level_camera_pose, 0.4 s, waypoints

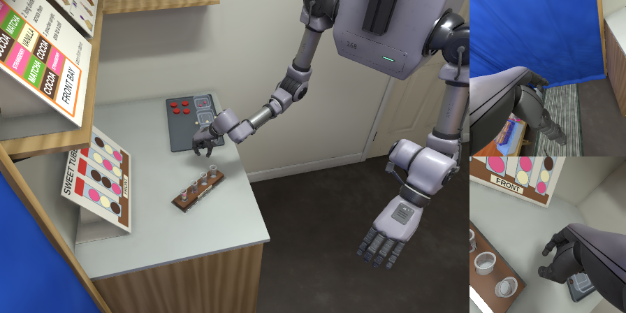R -130 950 1001, 0 100 0, -91 0 41, 12, tips 15 28 124, 22 65 126, 5 43 74, -11 40 66, -27 38 60. L 354 727 449, 0 100 0, 72 0 69, 96, tips 15 12 123, 26 -105 124, 5 -106 125, -16 -106 122, -40 -102 103. Base. Camera 1040, 0 70 72, 100 0 0
R467737500500600500409500541012t500500500i500500500m500500500r500500500l500500500 L588682362500600500572500569096t500500500i500500500m500500500r500500500l500500500 B500500500

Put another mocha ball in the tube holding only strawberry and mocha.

R473745533500600500400500493011
